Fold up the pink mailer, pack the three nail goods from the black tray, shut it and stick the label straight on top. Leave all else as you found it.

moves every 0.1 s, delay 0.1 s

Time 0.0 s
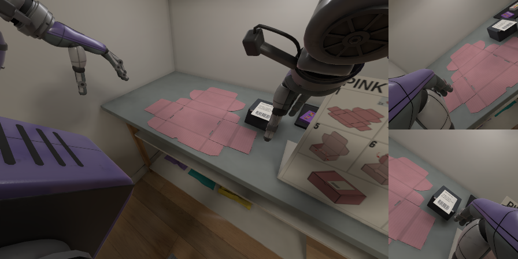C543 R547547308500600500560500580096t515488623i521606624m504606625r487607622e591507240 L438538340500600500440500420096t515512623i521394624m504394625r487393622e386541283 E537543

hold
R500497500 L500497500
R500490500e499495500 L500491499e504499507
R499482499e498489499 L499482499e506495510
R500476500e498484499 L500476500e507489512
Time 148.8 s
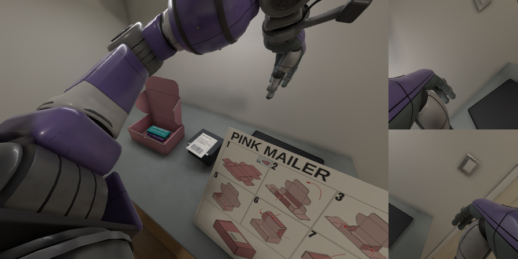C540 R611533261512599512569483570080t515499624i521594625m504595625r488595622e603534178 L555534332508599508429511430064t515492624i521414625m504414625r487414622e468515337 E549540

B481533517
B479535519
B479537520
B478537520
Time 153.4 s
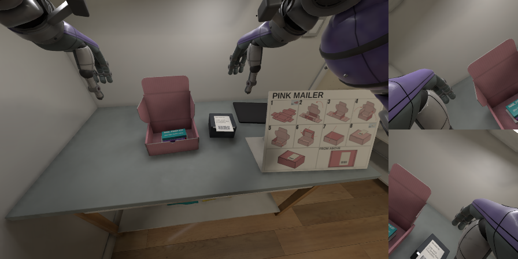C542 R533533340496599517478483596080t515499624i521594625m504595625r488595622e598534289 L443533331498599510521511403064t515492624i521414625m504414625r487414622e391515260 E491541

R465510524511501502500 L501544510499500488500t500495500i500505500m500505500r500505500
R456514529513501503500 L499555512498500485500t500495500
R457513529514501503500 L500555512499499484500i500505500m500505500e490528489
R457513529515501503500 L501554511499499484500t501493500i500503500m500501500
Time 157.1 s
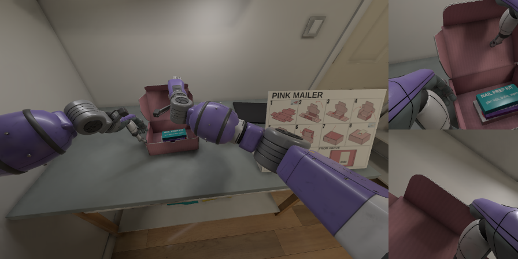C541 R478571391488566575490425565080t515500625i521594626m504595625r488595622e552563301 L449592348542590507523497403052t516487625i521419625m504420625r487419622e390547260 E491541

R499517505
R500508503499500500500t500495500i501504500m500503500r500504500 Li500496500
R501498496496500499500t500492499i501507500m500506500r500506500
R503487489494500499500t500491499i501507500 Lt496498499
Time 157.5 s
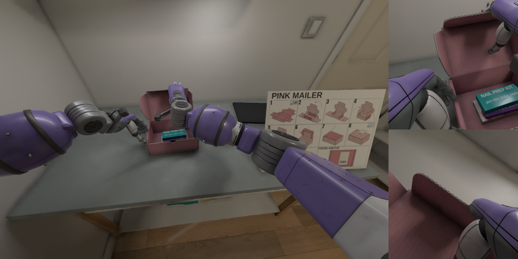C541 R478575391488568572489427567084t515498625i521597626m504596625r488597622e552563301 L449592348542590507523497403052t516487624i521419625m504420625r487419622e390547260 E491541

R504481483492500499500t500496499
R504482480491500498500t500499500
R504485477490500498500t500502501e510487504
R504489477490500498500i500501499
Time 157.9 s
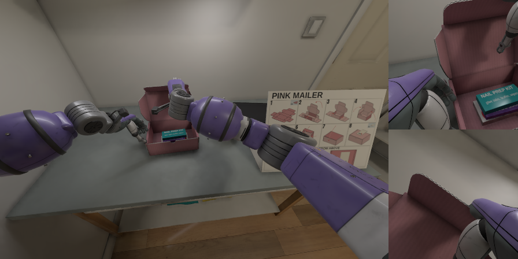C542 R479567382489576564488435575095t515492624i521602625m504600625r488601622e557558302 L449593348542590508523497403053t515488624i521420625m504420625r487419622e390547259 E491541

R503494486493500498500i499499500 Lt496496500
R501498496i500498500 Lt496496501
Ri500501499 Li501496501
Lt496496501
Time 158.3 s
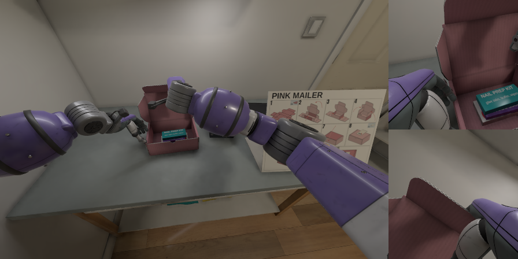C542 R480565376491581558487441580091t515493625i521597627m504600625r488601622e558557303 L449593348542590508523497403053t515487624i521419625m504420625r487419622e390547259 E491541

hold
Lt496496500
L502509500501499501500
L502500500503497502500i500497501e499498499
L501494501506495502500i500499500
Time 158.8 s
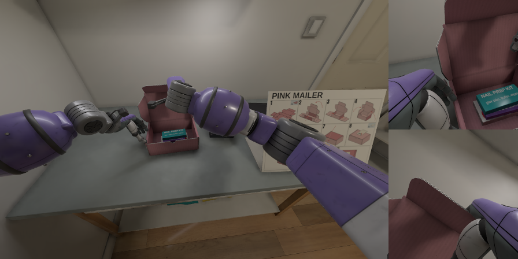C542 R480565376491581558487441580090t515494625i521597627m504600625r488601622e558556302 L450592347541591509525498403053t514486625i522416626m504420625r487419622e390546259 E491541

L500490501509492502500i499503500
L498491500511490503500t502500500
L497493501513489503500t503502500i500503499
L498496502514488503500t503503500
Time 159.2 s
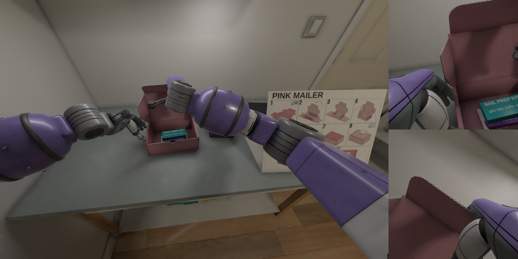C542 R480565376491581558487441580090t515494625i521597627m504600625r488601622e558556302 L449589349536589528538514408050t513484625i521419626m504420625r487419622e389548257 E491541

L498497502514488503500
L498498502514488503500
L497498502514488503500
R502501496497500500500 L498500502513489503500e507514503
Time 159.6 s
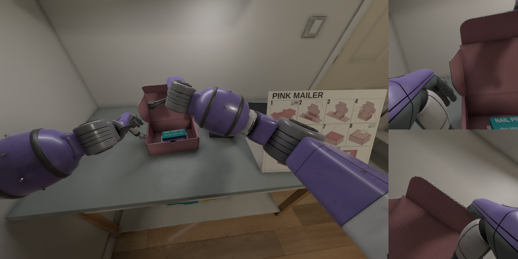C542 R480565376491581558487441580090t515494625i521597627m504600625r488601622e558556302 L447587350525582551552533421051t515487625i521420625m504420625r487419622e391555256 E491541

R504501488491500499500 L499504502511492503500
R507501480485500498500i500507497 L500508503509496503500
R508502475482500497500i500504498 L499510503508498503500
R508503474481500496500i500504498 L500509501506499502500
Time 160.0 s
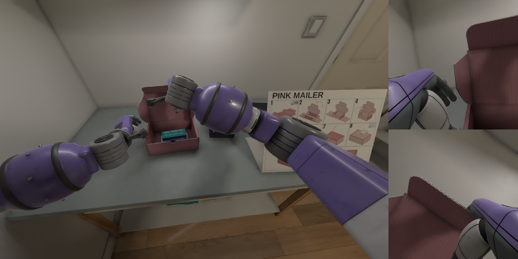C542 R483565368493590542486457589092t515494625i521600626m504600625r488601622e559554303 L446588352518574564556546431050t515485624i521420625m504420625r487419622e393560257 E491541

R508504475481500496500i500503498e501490503
R506504481484500497500i500503498 L501506502500501501500t499504500
R504502492i500503497 L501506503500502502500t499506500
R501501499i500504497 L502505503499506504500t499508500
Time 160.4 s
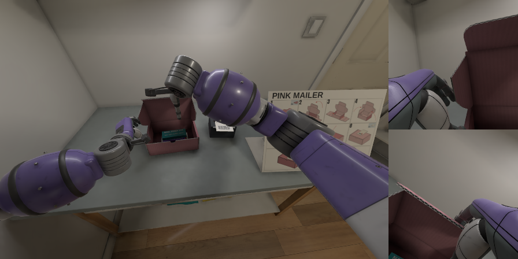C542 R485566360496597523484477596092t515494625i521600626m504600625r488601622e559551304 L447589352517573566555548432047t516482624i521420625m504420625r487419622e393561256 E491541

Ri500503497 L503504503498511507500t498509500
L504503503498514509500t498511501
Ri500499501 L505504503498515509500t498511501e493488497
Ri500497502m500499500 L506504503498516509500t497513501e494487499
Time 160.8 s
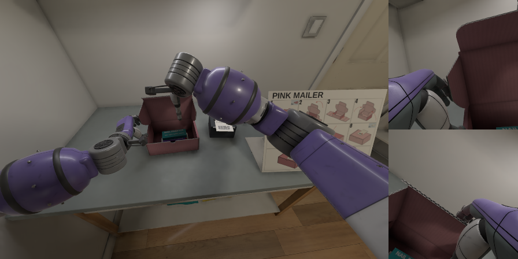C542 R485567359496597523485477596094t515494625i521604623m504601625r488601622e559551304 L448589353520576562536552423046t516482624i521420625m504420625r487419622e391557255 E491541

L506504503498516510500t498513501e495488499
Ri500497502 L504504502498513508500t498514501e497492499
Rm500498500 L502505501t498515501e499497500
Ri500497501m500499500 L501506500t499516500
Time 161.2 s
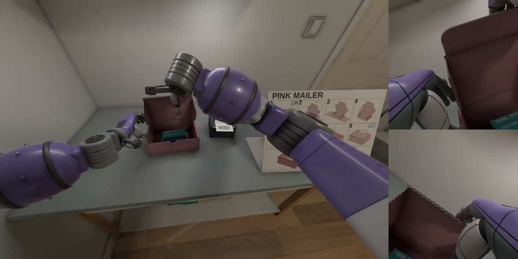C542 R485567360496597523485477596093t515494625i521603625m504600625r488601622e559552304 L450588354522579557518554418048t515483624i521420625m504420625r487419622e389552255 E491541

Ri500496501 L501507500500501500500
Ri500496501 Lt499517500i500499501
L501507499t499517500
hold
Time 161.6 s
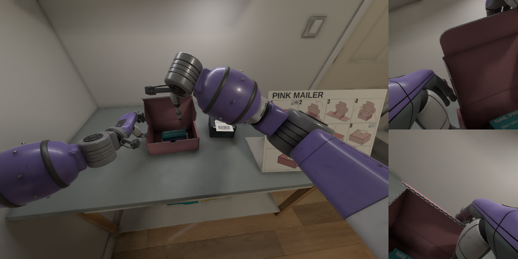C542 R485567359496597523485477596092t515494625i521601626m504600625r488601622e559551304 L450588354523579557517555418049t515484624i521420626m504420625r487419622e389552254 E491541

R500501498498500499500i500497500 L501508501495500499500t499518500
R501502493495500499500 L501510503488501497500
R501503489493500499500 L501512505484501496500t499519499
R501504487493501499500 L501513505482502495500
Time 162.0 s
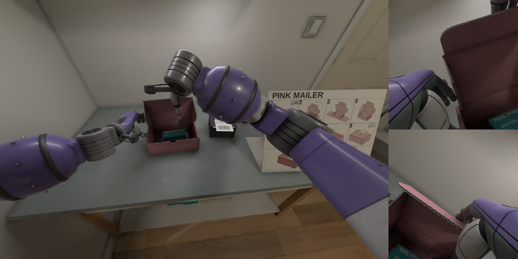C542 R486567357497598517484483597091t515494625i521600625m504600625r488601622e559551304 L449588355526585547518543412049t515484625i521419626m504420625r487419622e389548257 E491541

R501504487493501499500 L501514505482502495500t499520499e505482514
R501504488493500499500 L501514505482501495500t500514500i500501499e507482515
R501504487492500499500i501498501 L502513504486501496500t500501500i500503499m500501500
R501503487492501499500 L502511501493501498500t500491500i500506499m500503500
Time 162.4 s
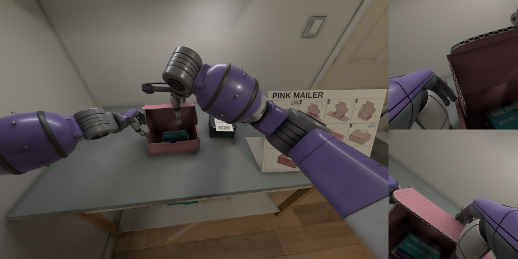C542 R486569350499600506486494599092t515494625i521601625m504600625r488601622e558551304 L450591356534591524518518403051t517487624i521421625m504420625r487419622e391540262 E491541

R500503490494500499500 Lt499485499i500508500m500504500
R499502496497500499500 Lt497500500i500497500m500499500
Lt497506500
Lt496510501
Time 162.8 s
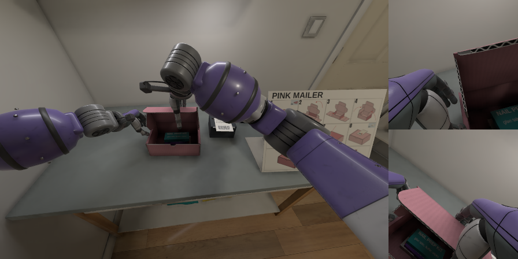C542 R486569347500600502486498599092t515494625i521601625m504600625r488601622e557551304 L450591356534591523518517403044t517480623i521422625m504421625r487419622e391540263 E491541

Lt496510501
R500500500i500496501 L501503500t495511501
L501499499t495512501
L502496499501502500500
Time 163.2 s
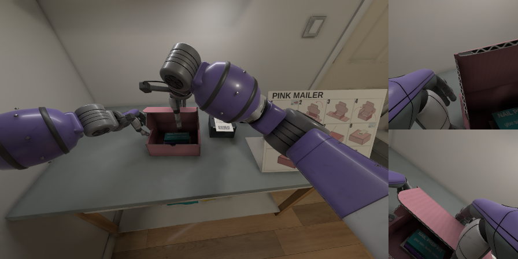C542 R486569347500600502486498599092t515493625i521600626m504600625r488601622e557551304 L450591356533591523518518403053t514488625i521420625m504420625r487419622e392540263 E491541

L504496500502505500500t496508500
L505497500503507500500
L505500500503507499500t501497500
R502500503503502500500 L503505500502505499500t503494500
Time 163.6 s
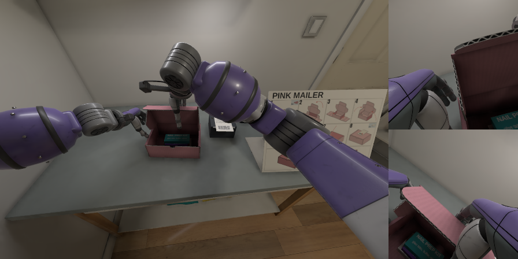C542 R486569347500600502486498599092t515493625i521600626m504600625r488601622e557551304 L452590356536590523510521403058t511493625i521420625m504420625r487419622e391540262 E491541

R506498507508506501500t501500499 L502511500t504493500
R511496511511508501500 L501513500500501500500t503493499
R515495515512509501500i500499500
R519497519511507501500t500499500 Lt498499500
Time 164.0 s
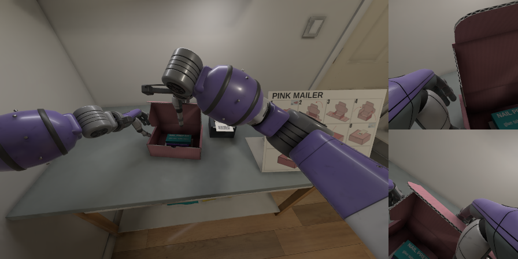C542 R491567352499599516497484599090t515494624i521598626m504600625r488601622e560552303 L452591356537590522508521403049t519483623i521420625m504420625r487419622e391541262 E491541

R526499521509504502500i500502499e525501495 Lt496501501
R529502520505500506500e532503492 Lt495502501
R528504517501497511500 Lt494503501
R526505513499495515500i500501500 Lt494504501
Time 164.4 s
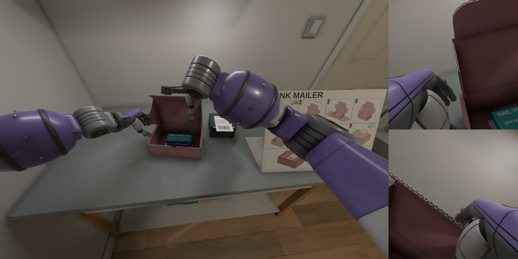C542 R502567360491597524500476597092t515493624i521599625m504600625r488601622e573554300 L452591356538590522508521403048t519483624i521420625m504420625r487419622e391540262 E491541

R524505511499495517500 Lt493504501
R521506514499496517500 Lt493505500
R515508522499496514500 Lt492505500
R504508524499497508500 Lt492506500
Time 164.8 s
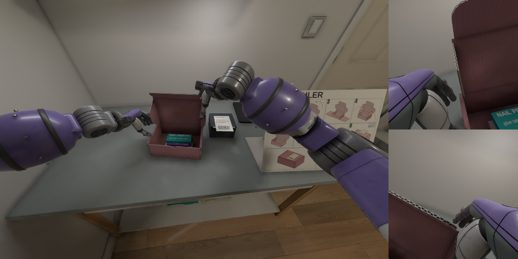C542 R509569366468592522499477597092t516493624i521600625m504600625r488601622e584559293 L452591356538590522508521403049t517483624i521420625m504420625r487419622e391540262 E491541

R494507519t499501500 Lt492507500
R487504510500500501500 Lt491507500
R484502503
R494501501 Lt491508500
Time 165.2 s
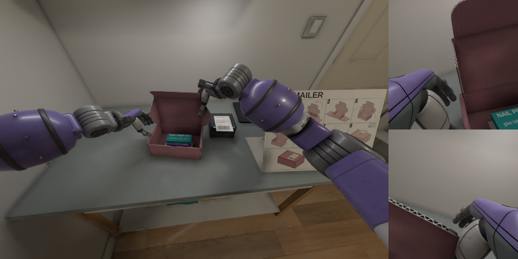C542 R505571371465591521499477597092t515494624i521600625m504600625r488601622e580560295 L452591356538590522508521403049t517484624i521420625m504420625r487419622e391540262 E491541

R510500501e509496497 Lt491508500
R516501502 Lt491509500
R510500502t500499500 Lt491509500
Lt491510500
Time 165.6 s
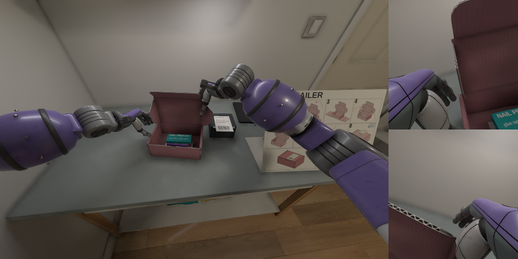C542 R509571371465591521499477597092t515493624i521600625m504600625r488601622e583559294 L452591356538590523508521403049t516484624i521420625m504420625r487419622e391540263 E491541

Rt499500500
Lt490511499
hold
Lt490511499
R500501500 Lt490512499
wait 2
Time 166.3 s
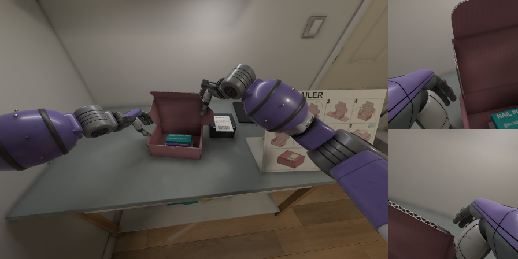C542 R509571371465591521499477597092t515493624i521600625m504600625r488601622e583559293 L453591356538590523508521403050t516485624i521420625m504420625r487419622e391540262 E491541

Lt489512499
Lt489513499
R500500500 L499509499
R502501494 L498504499
R504503488 L498498499t489516498i500497500m500497500r500498500
R505503485 L500493499498501501500t494515498i500495500m500494500r500495500
R506503484 L502489500496502501500t506499500
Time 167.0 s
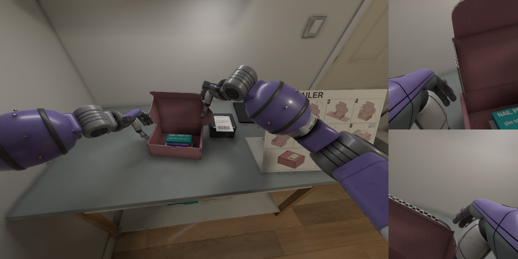C542 R511572367465591521499477597092t515493624i521600625m504600625r488601622e586560291 L452590356537591521507520402067t505500623i521417625m504418625r487417622e391539262 E491541

R508504483499498500500 L504496498491505501500t509493501e504483507
R511506484499495499500 L505503496487507501500e507483510
R514508484499492498500 L505504496486507500500t504495501e509488512
R517510482498490497500 L505506496487506500500e510493512
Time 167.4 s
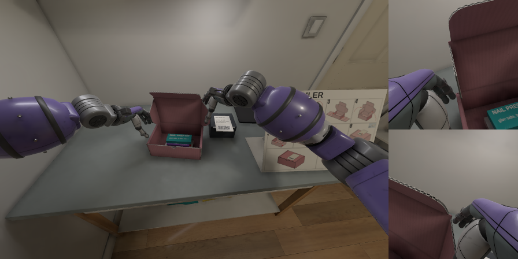C542 R514574360465592519494478597092t515493624i521600625m504600625r488601622e593560286 L454589354537593506500506400064t514494624i521415625m504414625r487414622e394533266 E491541

R519511482498489497500 L503508498493504500500
R520511483498488497500 L501511499
R519511483498488497500 L500513499499500500500
R518510484498489497500 L499513499
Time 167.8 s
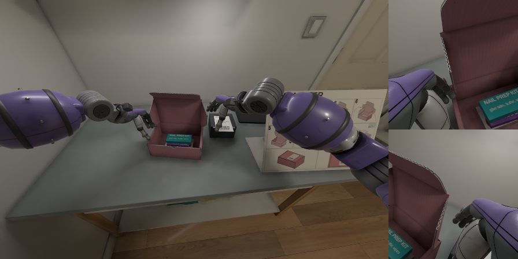C542 R523579352467594510475481595092t515493624i521600625m504600625r488601622e603558279 L455592353537593496495497400063t516492624i521415625m504414625r487414622e396534269 E491541

R512507490498493498500 L500514499
Li499499501
hold
Lt498498500
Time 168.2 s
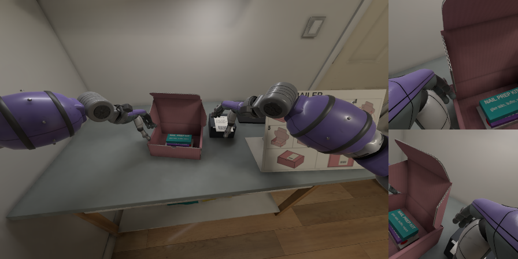C542 R526581349468595507469483593092t515493624i521600625m504600625r488601622e606556276 L455593354538593496495497400063t516493624i522416625m504414625r487414622e396534269 E491541

R498501500
R492502495 Lt497497500
R485503490500501500500 Li499498500
R482503488500502500500
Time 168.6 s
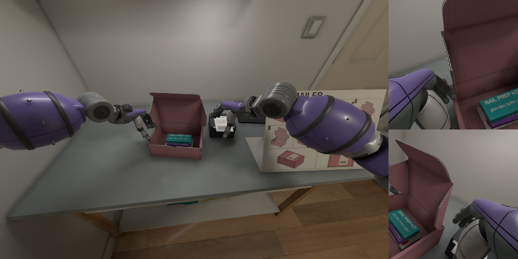C542 R524581347468595507469483594092t515493624i521600625m504600625r488601622e605558277 L455592354538593497496498400063t516493624i521416626m504414625r487414622e396534269 E491541

R481502488500503500500 Lt497496500i499497500
R479501491499504501500
R477501496498505503500e486507511
R476502499498506506500 Lt496496500
